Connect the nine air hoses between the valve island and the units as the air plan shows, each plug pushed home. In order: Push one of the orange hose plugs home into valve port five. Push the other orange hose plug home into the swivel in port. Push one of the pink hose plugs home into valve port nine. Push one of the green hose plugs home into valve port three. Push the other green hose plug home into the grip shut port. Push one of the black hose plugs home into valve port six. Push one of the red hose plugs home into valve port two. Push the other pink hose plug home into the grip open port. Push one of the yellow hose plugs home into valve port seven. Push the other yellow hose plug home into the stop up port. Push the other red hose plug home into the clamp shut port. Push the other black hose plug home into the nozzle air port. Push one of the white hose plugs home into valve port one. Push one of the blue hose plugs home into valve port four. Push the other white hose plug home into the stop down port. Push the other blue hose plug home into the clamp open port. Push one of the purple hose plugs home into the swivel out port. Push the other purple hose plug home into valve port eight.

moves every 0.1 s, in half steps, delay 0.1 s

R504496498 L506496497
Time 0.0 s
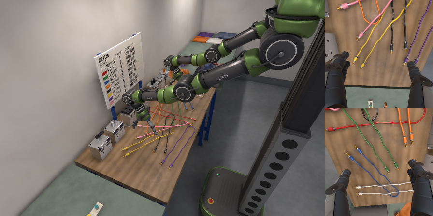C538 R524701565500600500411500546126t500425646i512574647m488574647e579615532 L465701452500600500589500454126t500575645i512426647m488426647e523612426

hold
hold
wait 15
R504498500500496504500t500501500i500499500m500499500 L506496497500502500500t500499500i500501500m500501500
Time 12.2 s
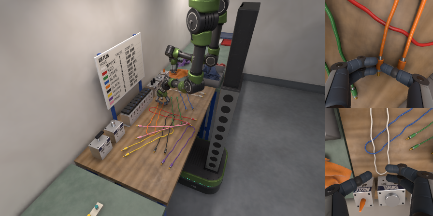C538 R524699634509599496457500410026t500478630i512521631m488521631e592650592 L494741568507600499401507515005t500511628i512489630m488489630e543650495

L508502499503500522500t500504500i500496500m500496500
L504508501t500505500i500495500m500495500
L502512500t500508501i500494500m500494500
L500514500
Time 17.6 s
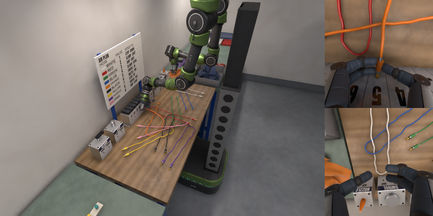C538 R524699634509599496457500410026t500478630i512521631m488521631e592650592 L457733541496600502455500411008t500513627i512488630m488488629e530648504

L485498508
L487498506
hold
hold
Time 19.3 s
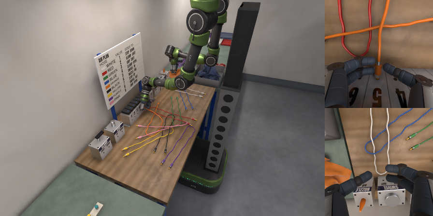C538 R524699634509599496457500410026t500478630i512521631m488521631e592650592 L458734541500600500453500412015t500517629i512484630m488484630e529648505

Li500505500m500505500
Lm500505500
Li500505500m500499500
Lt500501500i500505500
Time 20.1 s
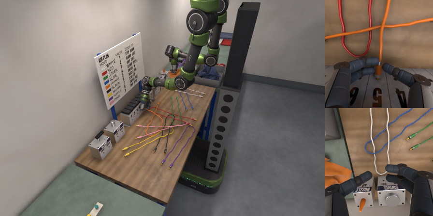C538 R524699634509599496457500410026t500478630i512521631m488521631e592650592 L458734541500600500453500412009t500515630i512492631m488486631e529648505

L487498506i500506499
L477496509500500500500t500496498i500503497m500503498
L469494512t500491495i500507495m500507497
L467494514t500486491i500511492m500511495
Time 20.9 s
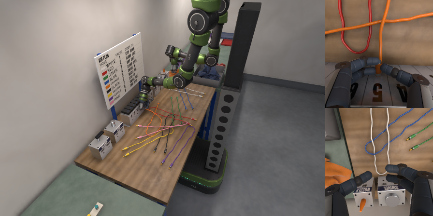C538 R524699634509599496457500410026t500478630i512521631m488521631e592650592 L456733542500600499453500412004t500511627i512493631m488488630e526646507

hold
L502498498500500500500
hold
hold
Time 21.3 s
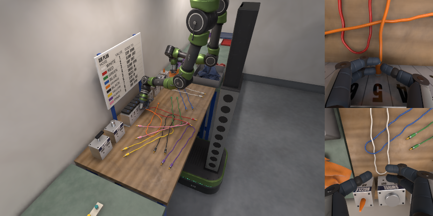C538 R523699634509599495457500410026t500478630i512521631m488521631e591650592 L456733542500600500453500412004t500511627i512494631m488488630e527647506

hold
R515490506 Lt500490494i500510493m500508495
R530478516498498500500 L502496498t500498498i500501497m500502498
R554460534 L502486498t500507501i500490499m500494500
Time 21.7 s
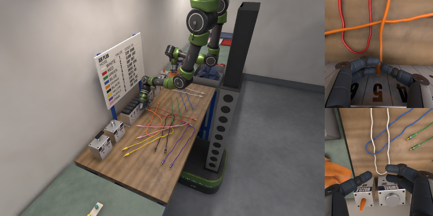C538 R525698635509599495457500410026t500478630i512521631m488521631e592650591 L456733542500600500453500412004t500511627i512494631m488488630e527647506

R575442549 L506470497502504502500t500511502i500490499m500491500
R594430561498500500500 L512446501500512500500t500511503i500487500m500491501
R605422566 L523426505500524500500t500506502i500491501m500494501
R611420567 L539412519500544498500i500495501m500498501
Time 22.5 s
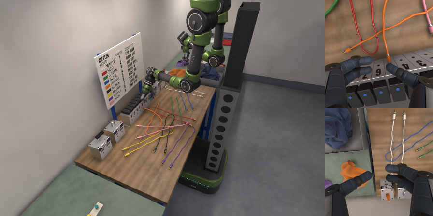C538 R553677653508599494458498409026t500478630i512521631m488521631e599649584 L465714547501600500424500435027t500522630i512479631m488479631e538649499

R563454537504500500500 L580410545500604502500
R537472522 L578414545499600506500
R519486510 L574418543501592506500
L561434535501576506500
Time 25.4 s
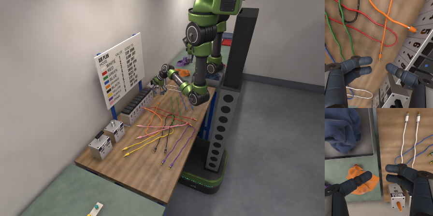C538 R563687660509600496458500409026t500478630i512521631m488521631e598664583 L485709559497600501401496516027t500522630i512479631m488479631e550664484

R502554500e500556500 L502552498e500556500
R502554500e500556500 L502554500e500556500
R502548498e498556502 L500548500e498556502
R502534498e497550504 L500536500e498550502
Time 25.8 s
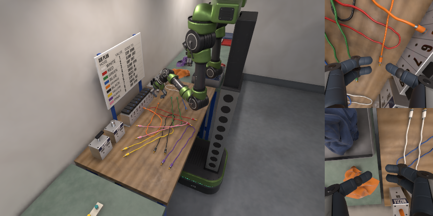C538 R563696660509600496458500409026t500478630i512521631m488521631e598673583 L485718559497600501401496516027t500522630i512479631m488479631e550673484

hold
L502506498
hold
hold
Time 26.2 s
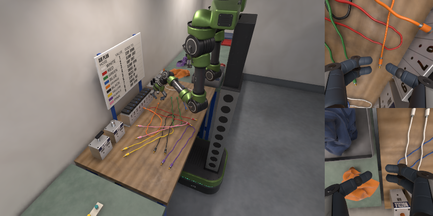C538 R563699660509600496458500409026t500478630i512521631m488521631e597679584 L484721559496600501401496516027t500522630i512479631m488479631e550679484

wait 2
L500530514
L496560531500498500500
L495582541500496500500
L495584541
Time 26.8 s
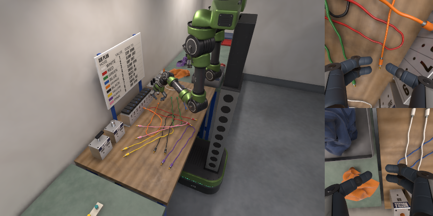C538 R563699660509600496458500409026t500478630i512521631m488521631e597679584 L484725561497600501401497516027t500522630i512479631m488479631e549679485

L497578539
L498570531500498500500
L499556522
L499544512
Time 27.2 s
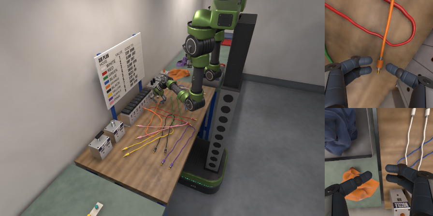C538 R563699660509600496458500409026t500478630i512521631m488521631e597679584 L483738567497600500401497514027t500522630i512479631m488479631e546680490

L501526506
hold
hold
hold
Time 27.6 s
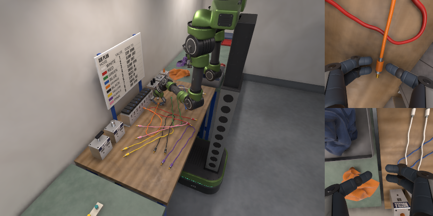C538 R563699660509600496458500409026t500478630i512521631m488521631e598679584 L483743569497600500401497514026t500522629i512479631m488479631e545680492

L502506498
hold
Lt500495500i500505500m500505500
hold
L502506498500500500500i500505500m500505500
Lt500496500i500505500m500505500
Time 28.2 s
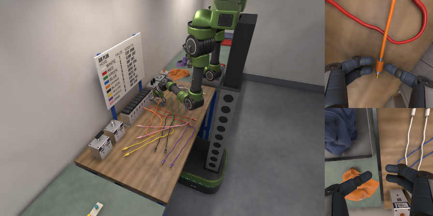C538 R563699660509600496458500409026t500478630i512521631m488521631e598679584 L483743569496600500401496514020t500519629i512482630m488482630e545680492

Lt500496501i500505501m500505501
Lt500496501
Lt500501501i500505500m500500501
Lt500500501i500501500m500501500
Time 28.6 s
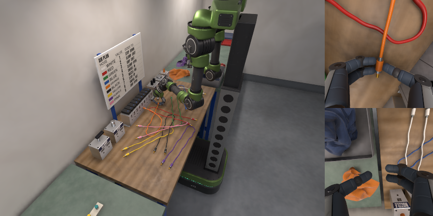C538 R563699660509600496458500409026t500478630i512521631m488521631e598679584 L483743569496600501401496514012t500515629i512487631m488486631e545680492

L505498495t500495497i500504498m500505498
L507484493t500489493i500507495m500508495
L513458492498496500500t500485490i500510494m500511494
L521420491496490502500t500487491
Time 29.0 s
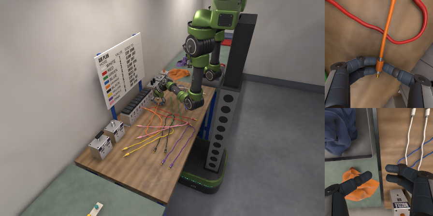C538 R563699660509600496458500409026t500478630i512521631m488521631e598679584 L483743569496600500401496514009t500514628i512488630m488488630e545680492

L530400500496480500500t500488493i500510495
L538396515498470496500
L546416547503458490500
L552442580506446481500
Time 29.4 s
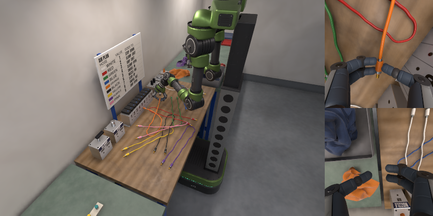C538 R563699660509600496458500409026t500478630i512521631m488521631e598679584 L487729569496600499400496505008t500513627i512488630m488488630e545680492

L556468612509434475500
L557486634511422472500
L552494649513416472500
L549498655511412474500
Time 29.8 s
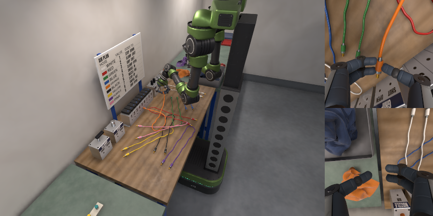C538 R563699660509600496458500409026t500478630i512521631m488521631e598679584 L496723584507600504404508473008t500513627i512488630m488488630e539678507

L541502656511412478500
L533508655510416483500
L519520639510426487500
L506536616511438491500
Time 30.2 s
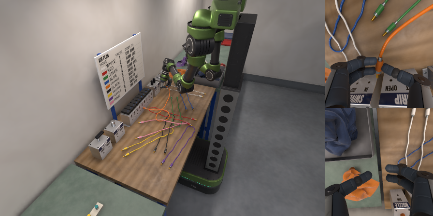C538 R563699660509600496458500409026t500478630i512521631m488521631e598679584 L503723610515598515429521433008t500513627i512489630m488488630e533670531

L498544581507454495500
L494544549506470497500t500489494i500511494m500511494
L495532525
hold
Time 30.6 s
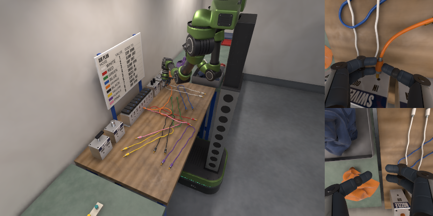C538 R563699660509600496458500409026t500478630i512521631m488521631e598679583 L504730626513596523452527416008t500513627i512489630m488488630e529661545

hold
L500500500500500500500
hold
hold
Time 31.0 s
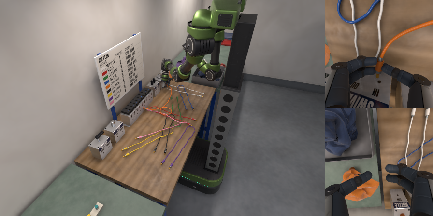C538 R563699660509600496458500409026t500478630i512521631m488521631e598679583 L503732627513596524455528415008t500513627i512489630m488488630e529660547

hold
hold
hold
L501498496
hold
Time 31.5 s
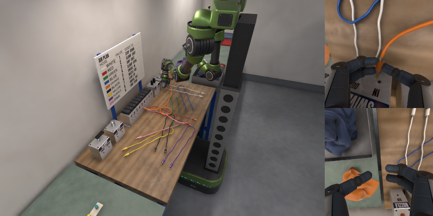C538 R563699660509600496458500409026t500478630i512521631m488521631e598679583 L503732627513596524454527415008t500513627i512489630m488488630e528659547

hold
L500498496
hold
hold
hold
hold
L502498498
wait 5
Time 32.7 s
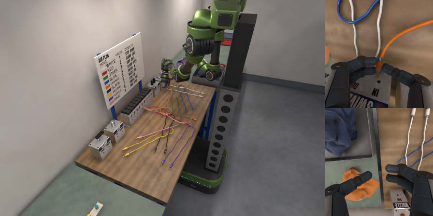C538 R563699660509600496458500409026t500478630i512521631m488521631e598679583 L503732627513596524454527415008t500513627i512489630m488488630e528660547

hold
hold
hold
Lt500489495i500510493
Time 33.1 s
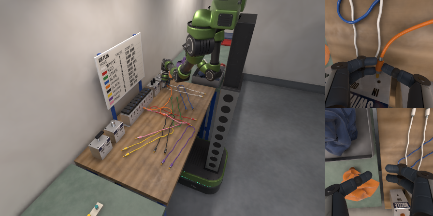C538 R563699660509600496458500409026t500478630i512521631m488521631e598679583 L503732627513596524454527415008t500513627i512489630m488488630e528660547

hold
L500498498
L488500501500496500500
L476504505500494500500
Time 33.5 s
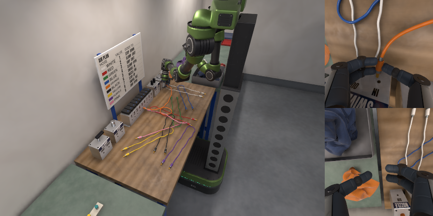C538 R563699660509600496458500409026t500478630i512521631m488521631e598679583 L503732627513596524454527415008t500513628i512490629m488488630e529660547

L472506505
L476506505
L481502506
L483500506
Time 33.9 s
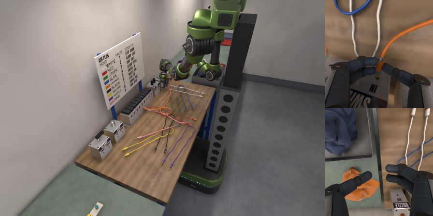C538 R563699660509600496458500409026t500478630i512521631m488521631e598679583 L499733628512596524456527414008t500513628i512490629m488488630e526657549

L483498506
L483498506
L484498504
hold
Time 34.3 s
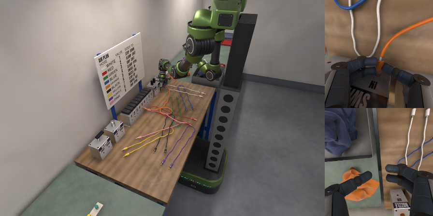C538 R563699660509600496458500409026t500478630i512521631m488521631e598679583 L497733629512596524456527414008t500513628i512490629m488488630e525655551

hold
hold
L496498499t500493497i500505498m500507497
L501498496t500499500i500501500m500501500
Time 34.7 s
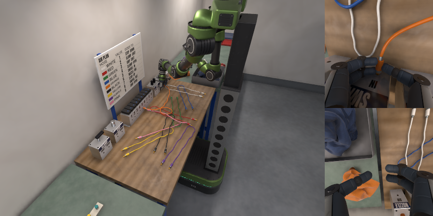C538 R563699660509600496458500409026t500478630i512521631m488521631e598679584 L497733630512596524456527414008t500513628i512490629m488488630e524655552

L509498493t500501500i500499500m500499500
L517500490t500503500i500498500m500498500
Li500498499m500498499
L515500492
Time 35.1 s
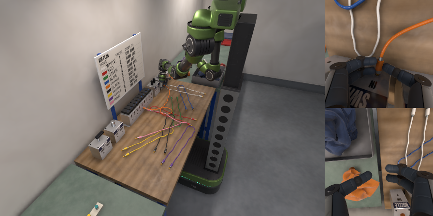C538 R563699660509600496458500409026t500478630i512521631m488521631e598679584 L497733629512596524457527414012t500516629i512488630m488486631e525656551

hold
hold
Lt500500499
hold
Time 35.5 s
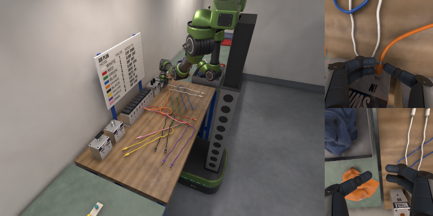C538 R563699660509600496458500409026t500478630i512521631m488521631e598679583 L499733628512596524457527414014t500517629i512486629m488485630e526657550

Lt500501501i500503502m500504501
Lt500501501
Li500504501m500504501
Li500505500
Li500505500m500500499
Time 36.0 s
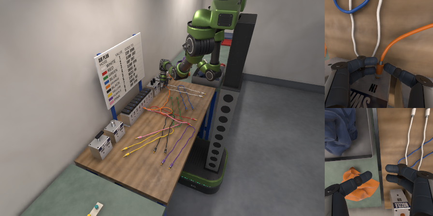C538 R563699660509600496458500409026t500478630i512521631m488521631e598679583 L499733629512596524457527414012t500518629i512489631m488488631e526657550

Li500505500m500499499
L500500498t500497499i500501499m500503499
Lt500492496i500504497m500508497
L494498501t500491495i500505496
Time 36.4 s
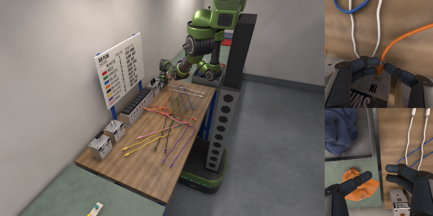C538 R563699660509600496458500409026t500478630i512521631m488521631e598679583 L499733629512596524457527414010t500517629i512493631m488488630e526657550

L486496504t500491495i500506496m500509496
L479494509t500490494i500507495m500509495
L469494512t500489494i500508495m500511495
L467494512t500488493i500509495m500512494
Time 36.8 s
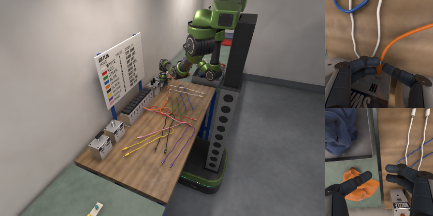C538 R564699660509600496458500409026t500478630i512521631m488521631e598679583 L498733629513596524456527414006t500515628i512493630m488489630e525656551

L469494510t500488493i500510494
L482496504
L494496499t500488493
L500496496
